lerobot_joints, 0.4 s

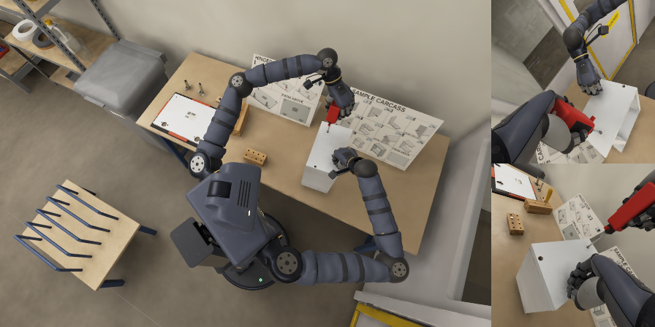R joints 81 42 -73 107 87 -65 -1, 509 -65 271, 2 2 -100, 43 90 2, 1, tips 15 42 120, 21 56 122, 4 61 123, -13 66 122, -28 68 109. L joints 114 24 -101 61 -43 77 126, 596 74 418, 3 2 -100, -1 100 2, 34, tips 24 -22 124, 20 -74 126, 3 -69 124, -12 -62 121, -28 -83 110. Torso joints 726. Base. Camera 32 -226 1282, 17 38 -91, 78 -61 -11
{"right_j1.pos": 81.3, "right_j2.pos": 41.9, "right_j3.pos": -72.7, "right_j4.pos": 106.9, "right_j5.pos": 87.3, "right_j6.pos": -64.7, "right_j7.pos": -0.8, "right_grip.pos": 1, "right_thumb_x.pos": 15.5, "right_thumb_y.pos": 42.1, "right_thumb_z.pos": 120.5, "right_index_x.pos": 20.8, "right_index_y.pos": 55.7, "right_index_z.pos": 122.2, "right_middle_x.pos": 4.5, "right_middle_y.pos": 60.9, "right_middle_z.pos": 122.9, "right_ring_x.pos": -12.8, "right_ring_y.pos": 65.6, "right_ring_z.pos": 121.6, "right_little_x.pos": -27.8, "right_little_y.pos": 67.5, "right_little_z.pos": 109.2, "left_j1.pos": 114.4, "left_j2.pos": 23.9, "left_j3.pos": -100.8, "left_j4.pos": 60.7, "left_j5.pos": -42.6, "left_j6.pos": 77.2, "left_j7.pos": 126.1, "left_grip.pos": 35, "left_thumb_x.pos": 23.7, "left_thumb_y.pos": -22.4, "left_thumb_z.pos": 123.7, "left_index_x.pos": 20.0, "left_index_y.pos": -73.9, "left_index_z.pos": 125.6, "left_middle_x.pos": 3.1, "left_middle_y.pos": -68.5, "left_middle_z.pos": 124.3, "left_ring_x.pos": -12.1, "left_ring_y.pos": -61.8, "left_ring_z.pos": 120.7, "left_little_x.pos": -27.7, "left_little_y.pos": -82.7, "left_little_z.pos": 109.8, "t1.pos": 726.2, "forward.pos": 0.0, "left.pos": 0.0, "turn_left.pos": 0.0}

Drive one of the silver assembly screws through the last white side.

{"right_j1.pos": 80.3, "right_j2.pos": 41.6, "right_j3.pos": -73.6, "right_j4.pos": 106.1, "right_j5.pos": 86.7, "right_j6.pos": -64.5, "right_j7.pos": -1.5, "right_grip.pos": 20, "right_thumb_x.pos": 15.3, "right_thumb_y.pos": 30.5, "right_thumb_z.pos": 124.3, "right_index_x.pos": 21.3, "right_index_y.pos": 63.8, "right_index_z.pos": 125.0, "right_middle_x.pos": 4.3, "right_middle_y.pos": 64.1, "right_middle_z.pos": 124.8, "right_ring_x.pos": -12.8, "right_ring_y.pos": 65.7, "right_ring_z.pos": 121.7, "right_little_x.pos": -27.7, "right_little_y.pos": 67.7, "right_little_z.pos": 109.1, "left_j1.pos": 112.9, "left_j2.pos": 23.1, "left_j3.pos": -100.8, "left_j4.pos": 59.0, "left_j5.pos": -42.5, "left_j6.pos": 78.4, "left_j7.pos": 123.4, "left_grip.pos": 16, "left_thumb_x.pos": 21.2, "left_thumb_y.pos": -69.1, "left_thumb_z.pos": 101.4, "left_index_x.pos": 19.9, "left_index_y.pos": -42.2, "left_index_z.pos": 114.7, "left_middle_x.pos": 4.5, "left_middle_y.pos": -56.2, "left_middle_z.pos": 119.5, "left_ring_x.pos": -12.0, "left_ring_y.pos": -61.5, "left_ring_z.pos": 120.6, "left_little_x.pos": -27.6, "left_little_y.pos": -82.6, "left_little_z.pos": 109.8, "t1.pos": 724.8, "forward.pos": -0.2, "left.pos": 0.0, "turn_left.pos": 0.0}
